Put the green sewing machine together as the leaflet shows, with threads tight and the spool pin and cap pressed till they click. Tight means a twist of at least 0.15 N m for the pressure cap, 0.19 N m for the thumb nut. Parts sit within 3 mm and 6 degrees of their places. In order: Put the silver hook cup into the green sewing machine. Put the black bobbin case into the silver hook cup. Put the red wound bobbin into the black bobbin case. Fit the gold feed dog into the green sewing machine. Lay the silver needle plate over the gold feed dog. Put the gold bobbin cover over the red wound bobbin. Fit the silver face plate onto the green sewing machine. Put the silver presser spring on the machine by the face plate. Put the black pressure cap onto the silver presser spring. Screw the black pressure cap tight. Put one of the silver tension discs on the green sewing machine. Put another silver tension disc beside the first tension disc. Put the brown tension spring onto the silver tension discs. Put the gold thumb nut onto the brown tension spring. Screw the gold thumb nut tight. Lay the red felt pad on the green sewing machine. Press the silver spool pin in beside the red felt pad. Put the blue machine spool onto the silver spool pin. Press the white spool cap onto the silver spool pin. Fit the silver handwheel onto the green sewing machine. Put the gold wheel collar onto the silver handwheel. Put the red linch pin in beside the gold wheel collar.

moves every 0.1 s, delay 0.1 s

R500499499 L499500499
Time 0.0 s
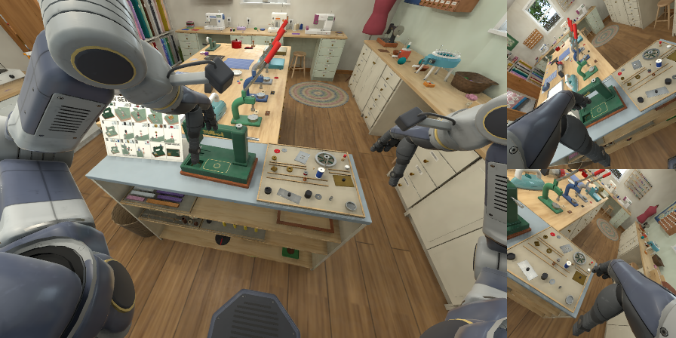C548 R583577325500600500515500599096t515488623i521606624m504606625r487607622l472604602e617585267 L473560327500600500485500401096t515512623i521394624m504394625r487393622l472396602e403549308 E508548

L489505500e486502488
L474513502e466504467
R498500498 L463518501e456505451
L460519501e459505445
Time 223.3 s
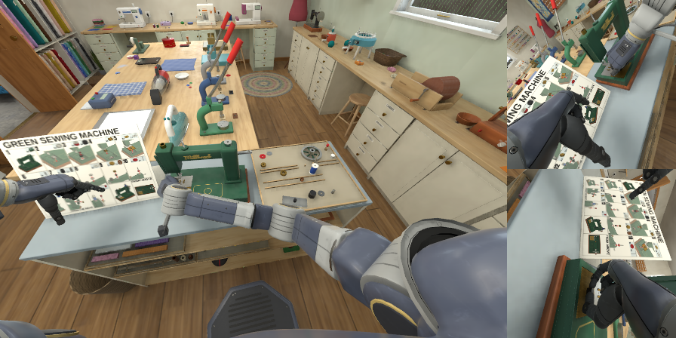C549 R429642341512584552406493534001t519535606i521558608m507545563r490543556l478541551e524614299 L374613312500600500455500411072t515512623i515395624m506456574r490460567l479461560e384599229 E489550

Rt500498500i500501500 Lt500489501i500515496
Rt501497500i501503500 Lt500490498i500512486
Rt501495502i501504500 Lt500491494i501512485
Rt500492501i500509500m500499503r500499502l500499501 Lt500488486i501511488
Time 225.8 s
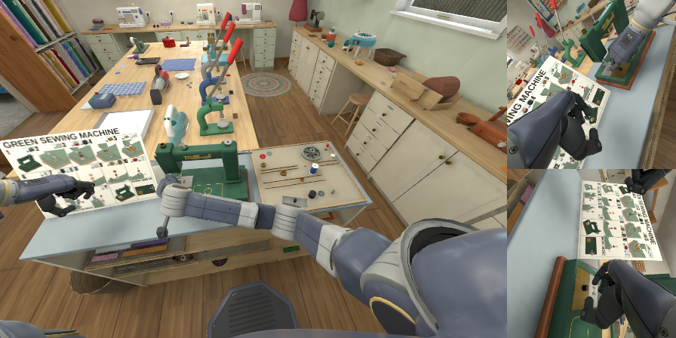C549 R433636337512585552406493533014t518527606i517568608m507544574r490540566l479539559e527614299 L374613312500600500455500411014t517473606i517433607m506456574r490460566l478461560e384599228 E489550

R541487488499501500500 L509499498500501501500
R547489497498501499500 L516499497501503501500
R552493504497501499500 L524499497501504501500
R554495507496501499500 L532498496501505502500e504506495
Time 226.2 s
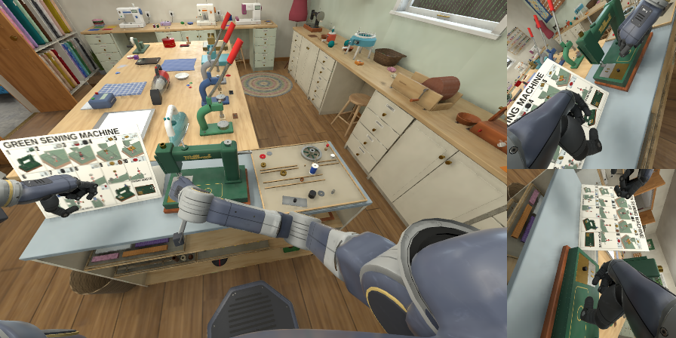C549 R449631331512585551406493534014t518527606i517568608m507544574r490540566l479539559e538621295 L377613312499600501453500412014t517473606i517433607m506456574r490460566l478461560e385600228 E489550

R554495507497501499500 L539498495502507503500
R553495507497501498500 L545497494503509503500
R550496508497501498500e523508483 L549496493503510504500
R549496510497502499500 L551496493502510504500
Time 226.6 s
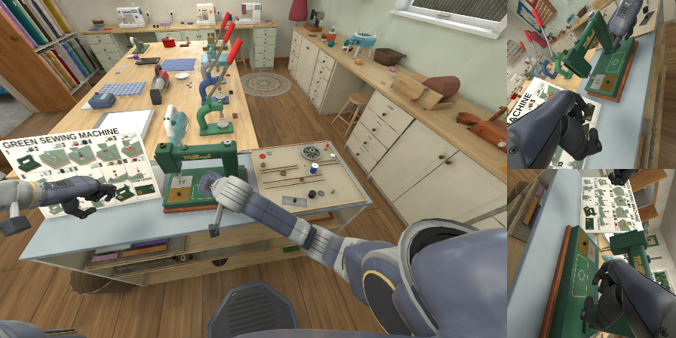C549 R475628335514588546407496535014t518527606i517568608m507544574r490540566l479539559e553628284 L396612310494600505443501418014t517473606i517433607m506456574r490460566l478461560e388605226 E489550

R550495511497502499500 L553496495502510503500e504505505
R551494510497501499500 L554498497503510503500e503504508
R551494509497501499500 L553502498503511503500
R551497508497501499500 L553505500504511502500
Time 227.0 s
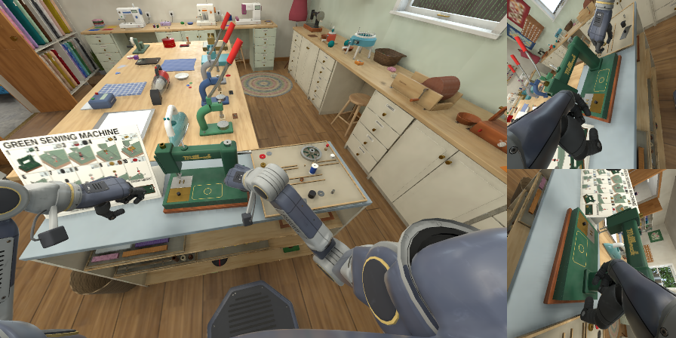C549 R493627339515589543407498537014t518527606i517568608m507544574r490540566l479539559e558630277 L415611308490599509432500426014t517473606i517433607m506456574r490460566l478461560e389607228 E489550

R551500509496501499500 L551506503504511502500
R551503508496501500500 L551507505504512502500
R552504507496501501500 L553509507504512503500e504503525
R551506505495501502500 L554509507505512502500e504501529
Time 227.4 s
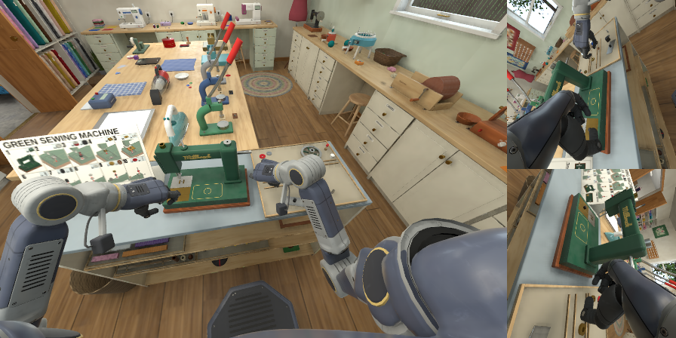C549 R515626343516591538408500538014t518527606i517568608m507544574r490540566l479539559e561632270 L438613310488598516421501439014t517473606i517433607m506456574r490460566l478461560e392610236 E489550

R551508503495501502500 L553507506505512502500e506500533
R551509503495500502500 L552506506504512502500
R552508504495500501500 L551507506504512502500
R552508506495501501500 L551509506505512502500
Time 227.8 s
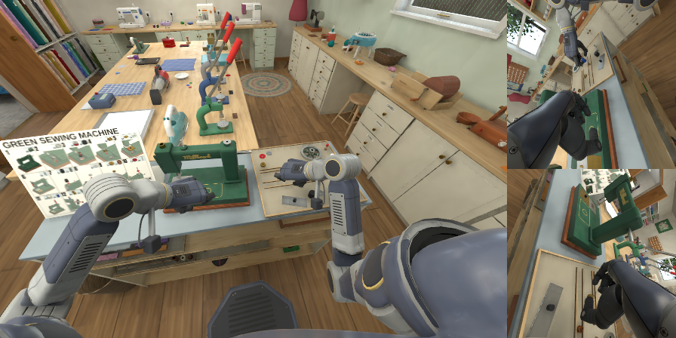C549 R541630344512595530408499539014t518527606i517568608m507544574r490540566l479539559e565632267 L464617314488596525410500457014t517473606i517433607m506456574r490460566l478461560e396610255 E489550

R552507506495501502500 L550509507505512502500
R552506505495500502500 L549509509505512502500
R552506503495500501500e523491508 L547510511505511501500
R548506502496501501500 L546512513504510500500
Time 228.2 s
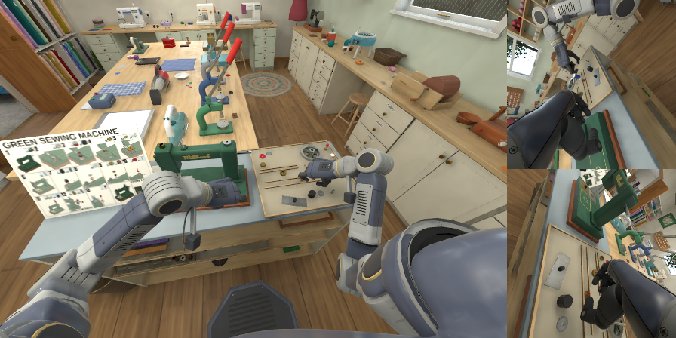C549 R560633347510597524408499539014t518527606i517568608m507544574r490540566l479539559e570630269 L483621317490594533404499472014t517473606i517433607m506456574r490460566l478461560e402609267 E489550

R542505502496501501500 L545514515504510499500e522496526
R535504502497500501500 L545516516505510499500
R528503503498500501500 L545518515505510500500
R519502502498500500500 L546518514505510500500
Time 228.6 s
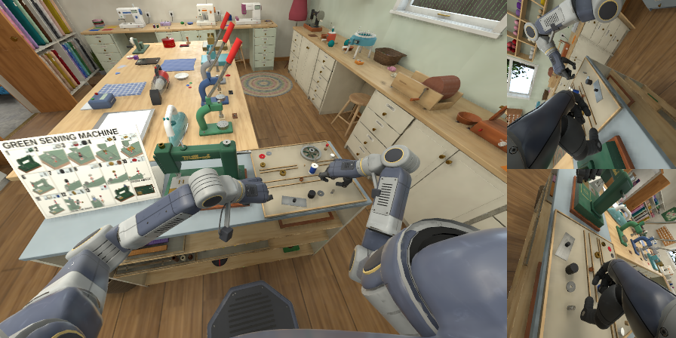C549 R579636348507598518408500540014t518527606i517568608m507544574r490540566l479539559e578626272 L504627324495592540401500487014t517473606i517433607m506456574r490460566l478461560e412608280 E489550

R511500501 L546516515505510499500
R505500500499501500500 L544514516505510499500
L543513517505510499500
R500499499500500500500 L540515517504509499500e530490517
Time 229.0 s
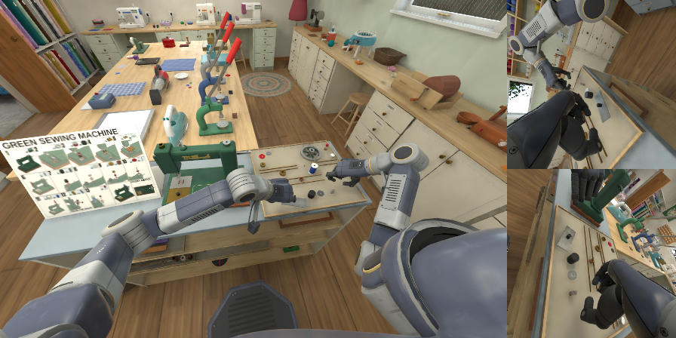C549 R585637348507599516409500540014t518527606i517568608m507544574r490540566l479539559e581624274 L527636332502589546400500505014t517473606i517433607m506456574r490460566l478461560e430605291 E489550

L533519515503507499500e527492512
R499499499 L523521511502504500500
L514521508
L507518506501500499500
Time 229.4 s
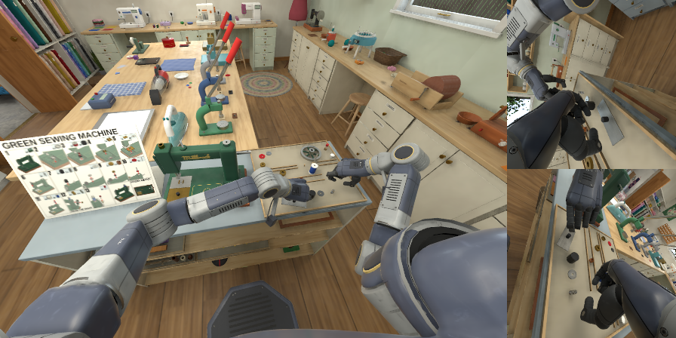C549 R586637349507599516408500540014t518527606i517568608m507544574r490540566l479539559e581624274 L540643337506587549401499514014t517473606i517433607m506456574r490460566l478461560e438603294 E489550

L503511504
L501505502
hold
hold
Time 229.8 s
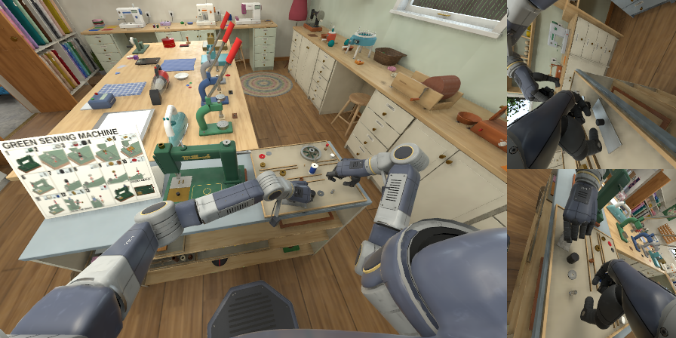C549 R585637349507599516408500540014t518527606i517568608m507544574r490540566l479539559e581624274 L543649339507587549401500514014t517473606i517433607m506456574r490460566l478461560e442604293 E489550

hold
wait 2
R497499499 L498499498
L497499498
R498499498 L498500499
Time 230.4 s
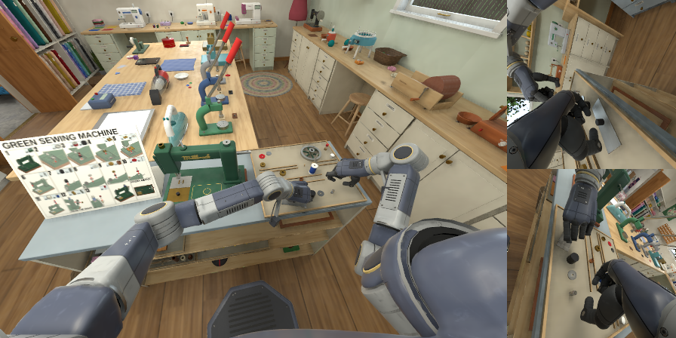C549 R585637349507599516408500540014t518527606i517568608m507544574r490540566l479539559e581624274 L543649339507587549401500514014t517473606i517433607m506456574r490460566l478461560e441604293 E489550

hold
hold
hold
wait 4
L498503498
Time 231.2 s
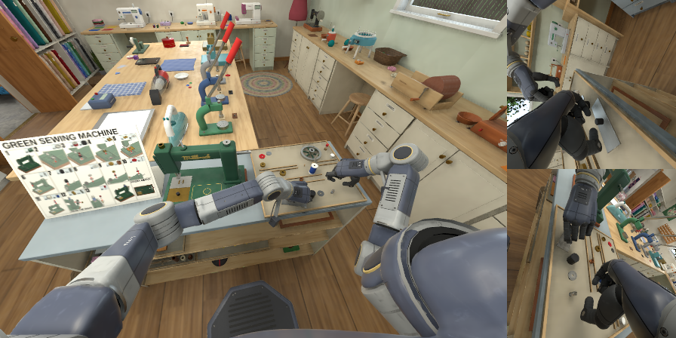C549 R585637348507599516408500540014t518527606i517568608m507544574r490540566l479539559e581624274 L543649339507587549401500514014t517473606i517433607m506456574r490460566l478461560e441604293 E489550

L498508497
L498509497
L498507498
L498504499
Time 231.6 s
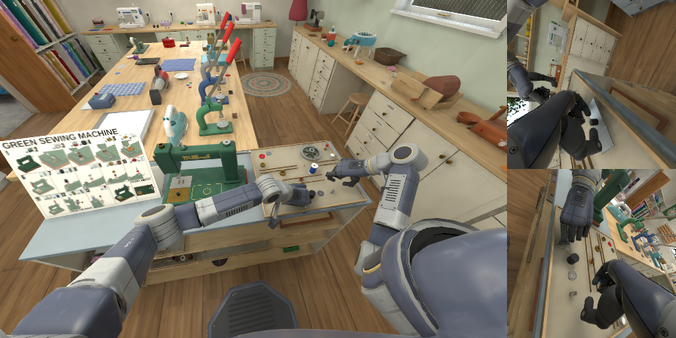C549 R585637348507599516408500540014t518527606i517568608m507544574r490540566l479539559e581624274 L542652338507587549401500514014t517473606i517433607m506456574r490460566l478461560e441606292 E489550

L498503499
hold
hold
hold
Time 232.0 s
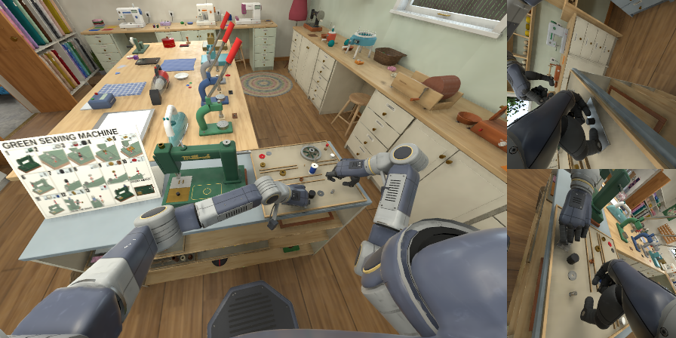C549 R585637348507599516408500540014t518527606i517568608m507544574r490540566l479539559e581624274 L542653339507587549401500514014t517473606i517433607m506456574r490460566l478461560e441606292 E489550

hold
hold
Lt501495500i501505500
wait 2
Lt500498500i500505500
Li500505500
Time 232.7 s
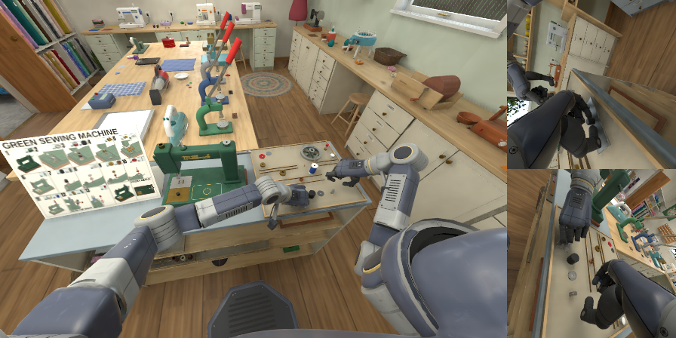C549 R585637348507599516408500540014t518527606i517568608m507544574r490540566l479539559e581624274 L542653339507587549401500514007t518469606i518437608m506456574r490460566l478461560e441606292 E489550

Lt500498500
Lt500497500i500499500
Lt500496500
Lt500501500i500501500
Lt501498498i501506498m500500499r500500499l501500499
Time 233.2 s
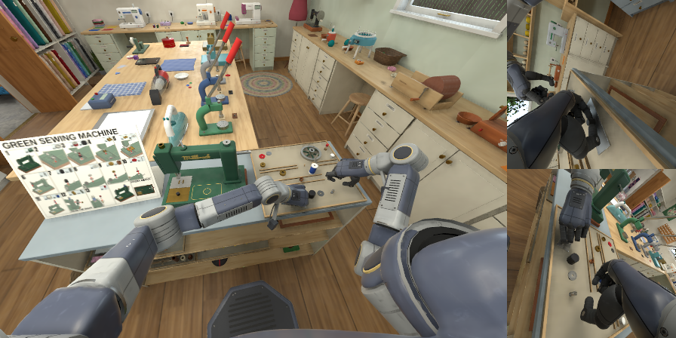C549 R585637348507599516408500540014t518527606i517568608m507544574r490540566l479539559e581624274 L542653339507587549401500514003t517465607i518439608m506456574r490460566l478461560e441606292 E489550

Lt501494496i502509496m500500497r500500497l501500497
Li502508496
Lm500500497r500500497l501500497
Li500506497m500500497r500500497l501499497
Lt500497499i500504499m500500497r500500497
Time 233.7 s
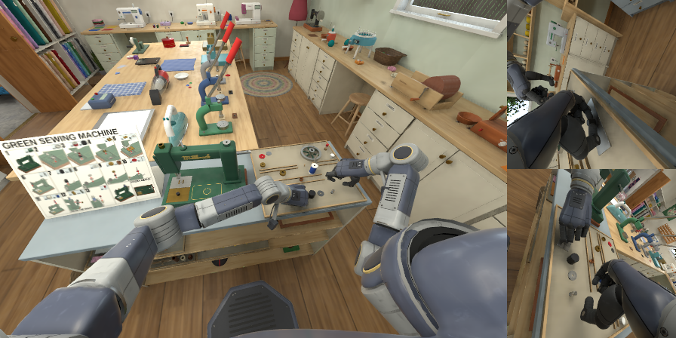C549 R585637348507599516408500540014t518527606i517568608m507544574r490540566l479539559e581624274 L542653339507587549401500513001t518466606i519442607m506456571r490460563l479461557e441606292 E489550

Lm500500497r500500497l500500498
Lm500500497r500500497l500500498
L499498499m500500497l500500498
L499496499
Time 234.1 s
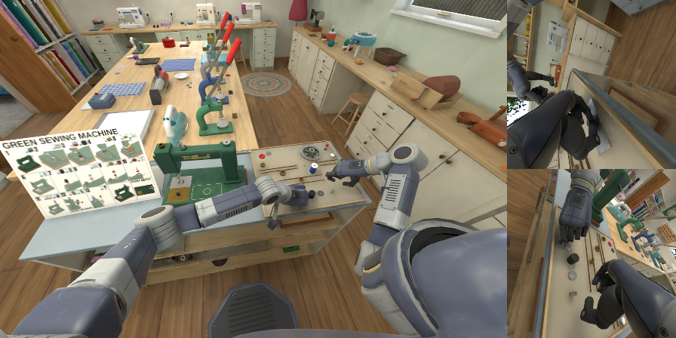C549 R585637348507599516408500540014t518527606i517568608m507544574r490540566l479539559e581624274 L542653339507587549401500514002t518466606i519443608m506456567r491460560l479461554e441606292 E489550

L499492499t500495498i501505498m500500497r500499498l500499499
L499489498
L498490497
L499494498i500506497m500499499r499499499l500499499
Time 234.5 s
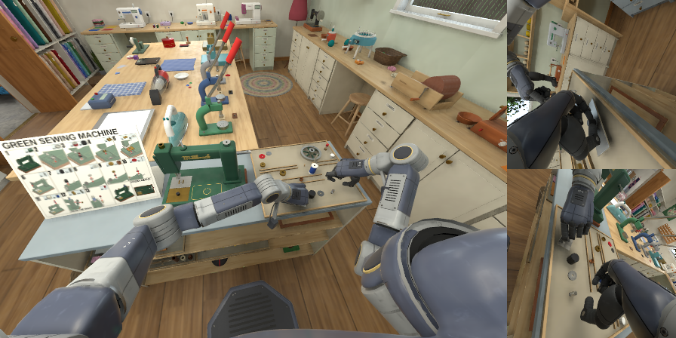C549 R585637348507599516408500540014t518527606i517568608m507544574r490540566l479539559e581624274 L542650338507587549401500514001t518466606i519443608m506456564r491459557l479460552e440605292 E489550

L499497499t500493497i500507496
Li501508496r499499499l500499499
Lt501491496i502508495r500498499
Lt501490495i502509494
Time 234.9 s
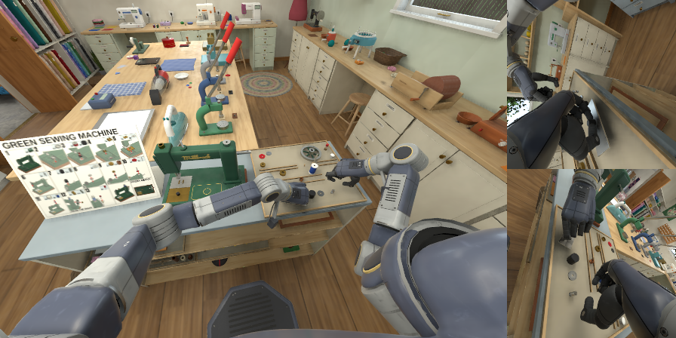C549 R585637348507599516408500540014t518527606i517568608m507544574r490540566l479539559e581624274 L541649338507587549401500514002t517466606i518443608m506455563r490459557l478459551e440605292 E489550

Lt501489495i502510494
hold
hold
L496494497500500499500
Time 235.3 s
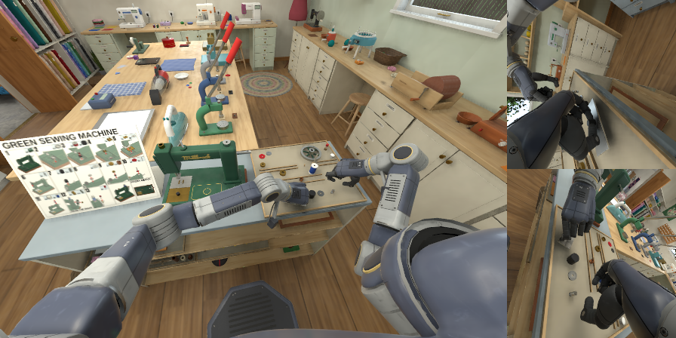C549 R585637348507599516408500540014t518527606i517568608m507544574r490540566l479539559e581624274 L541649338507587549401500514002t517465606i519443608m506455563r490457556l478458551e440605292 E489550

L492488496500500497500
L488483494500499495500
L484478492500499493500e479503493
L477472490500499492500
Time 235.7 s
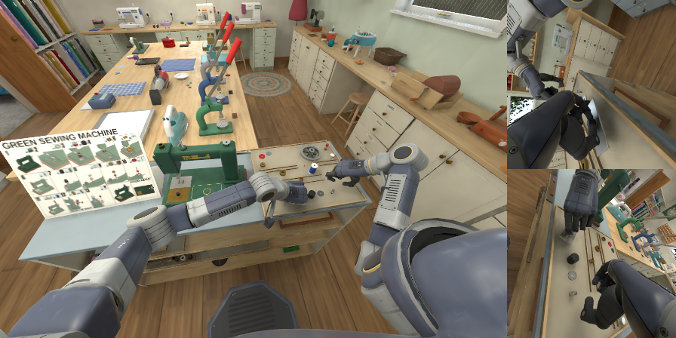C549 R585637348507599516408500540014t518527606i517568608m507544574r490540566l479539559e581624274 L538644336511586549401505513002t517465607i519443608m506455563r490457556l478458551e433607290 E489550

L470468489500499490500
L463469488499498487500
L457472487499498485500
L455474487500498484500e462514456
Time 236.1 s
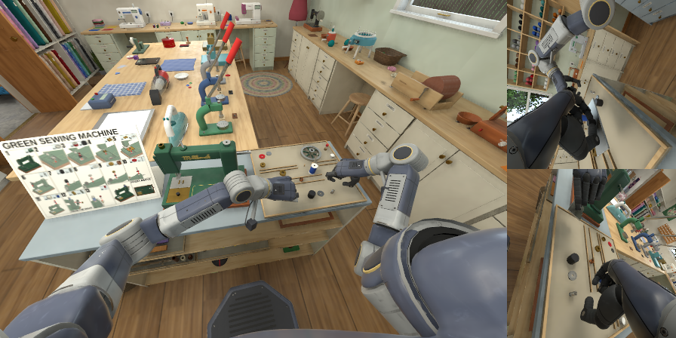C549 R585637348507599516408500540014t518527606i517568608m507544574r490540566l479539559e581625274 L525631332525583550403523510002t517465607i519443608m506455563r490457556l478458551e417613277 E489550

L454475488500498484500e466512453
L453476488499498484500
L453477487499498484500
L452477486499498484500
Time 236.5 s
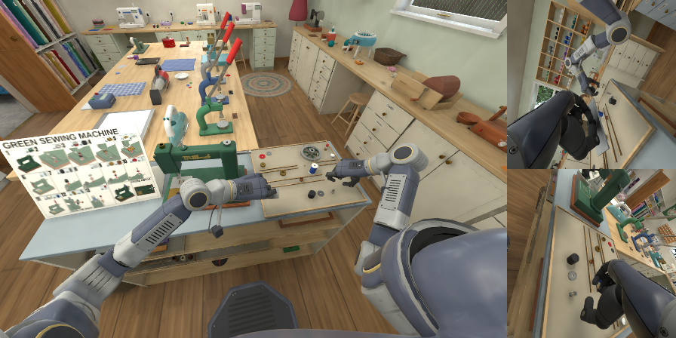C549 R585637348507599516408500540014t518527606i517568608m507544574r490540566l479539559e581624274 L505620327543575551411546507001t517465607i519443608m506455563r490457556l478458551e405619254 E489550

L452475485499498484500
L451475485499498483500
L450476487499498483500e511509459
L450478494500498484500e509505473
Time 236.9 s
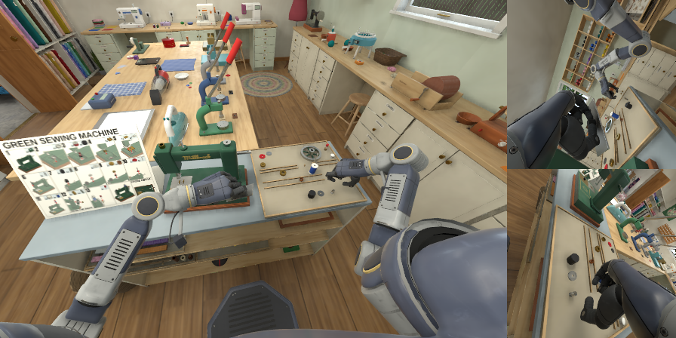C549 R585637349507599516408500540014t518527606i517568608m507544574r490540566l479539559e581624274 L485608322558562552426567504001t517465606i519443608m506455563r490457556l478458551e409624232 E489550

L450481501500498484500e506503486
L449484506499499484500e502501495
L448486508499499484500e498499501
L447487508499498484500e495498503
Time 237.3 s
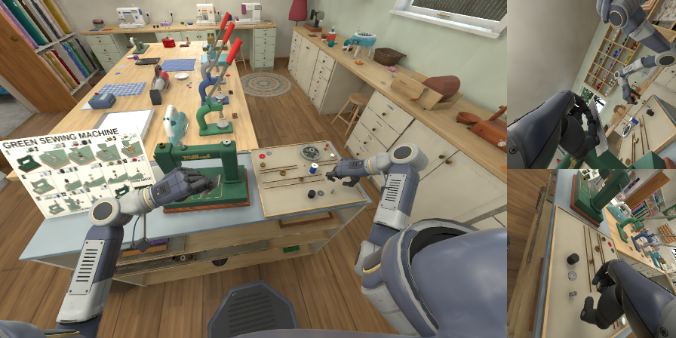C549 R585637349507599516408500540014t518527606i517568608m507544574r490540566l479539559e581624274 L463600323570547554443582502001t517465606i519443608m506455563r490457556l478458551e410625228 E489550

L447488508499498484500e493497505
L449487508500498484500e492495507
L450487508500498484500e490494508
L449486507500498484500e489494509
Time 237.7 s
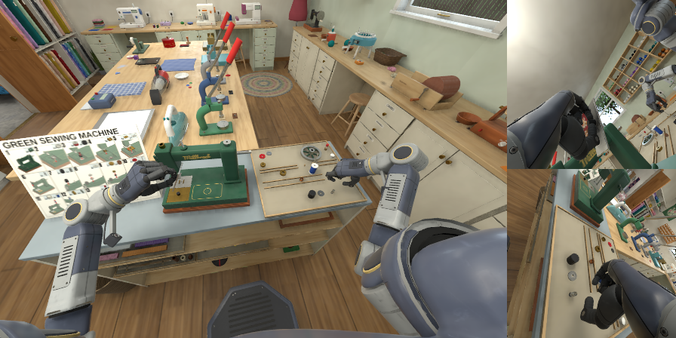C549 R585637349507599516408500540014t518527606i517568608m507544574r490540566l479539559e581624274 L444594326577532556462592500001t517465606i519443608m506455563r490457556l478458551e408624230 E489550

L448485506500497484500e493496512
L452486510499497484500e499499519
L459487517499498485500t502490495e502500528
L470490528500498487500e503498536
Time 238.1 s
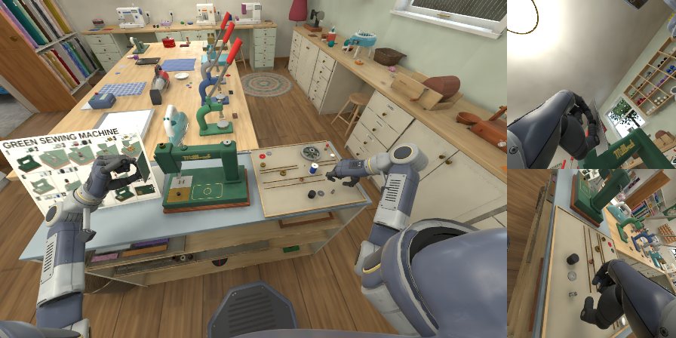C549 R585637349507599516408500540014t518527606i517568608m507544574r490540566l479539559e581624274 L422588330580513559485599498001t517465606i519443608m506455563r490457556l478458551e406622235 E489550

L482493538500498488500e504496540
L494495541500499490500e506495540
L502496539500499493500e508495536
L509498530499499496500e511497527
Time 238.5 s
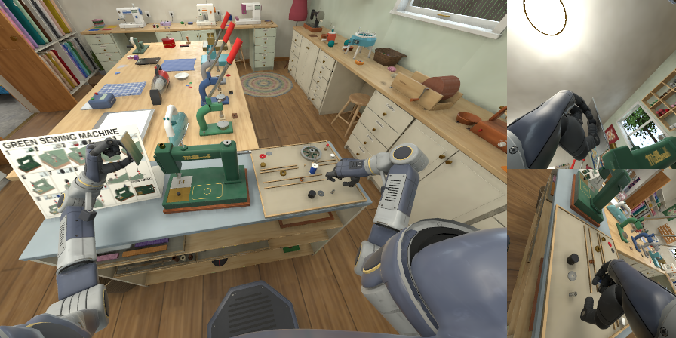C549 R585637348507599516408500540014t518527606i517568608m507544574r490540566l479539559e581624274 L412583347580497560504600498001t517465607i519443608m506455563r490457556l478458551e408620255 E489550

L513500520e511499518
L511501510500499500500
L507501504
L503500501
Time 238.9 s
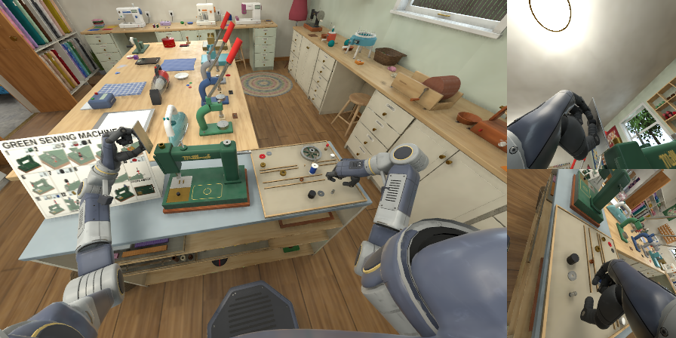C549 R585637348507599516408500540014t518527606i517568608m507544574r490540566l479539559e581624274 L417584355579496561507600498001t518465607i519443608m506455563r490457556l478458551e411620260 E489550

hold
hold
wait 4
L501500498
hold
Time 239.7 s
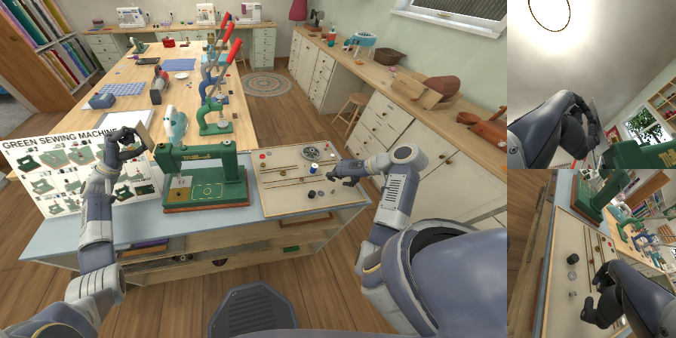C549 R585637348507599516408500540014t518527606i517568608m507544574r490540566l479539559e581624274 L417584355579496561507600498001t518465607i519443608m506455563r490457556l478458551e411620260 E489550

L501499499
hold
hold
L501501498500499500500
L502503497500498500500
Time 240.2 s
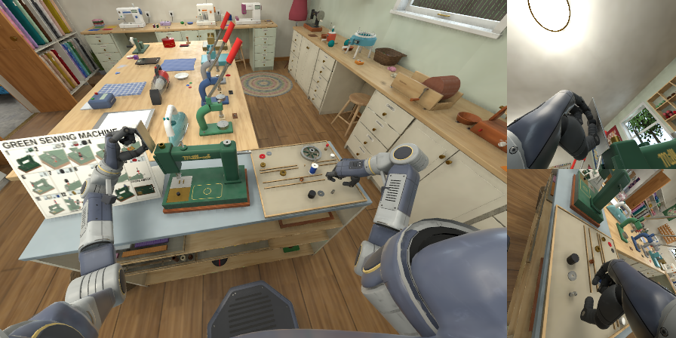C549 R585637348507599516408500540014t518527606i517568608m507544574r490540566l479539559e581624274 L417584355579496561507600498001t518465607i519443608m506455563r490457556l478458551e412620260 E489550

L503504497500498500500
L503503498500498500500
hold
L501500499
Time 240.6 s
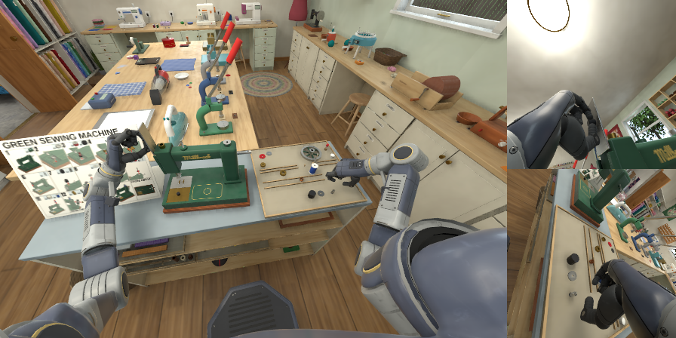C549 R585637348507599516408500540014t518527606i517568608m507544574r490540566l479539559e581624274 L419586355577496563507600498001t518465607i519443608m506455563r490457556l478458551e413622258 E489550

hold
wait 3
L500500499
L500502499
L501502500
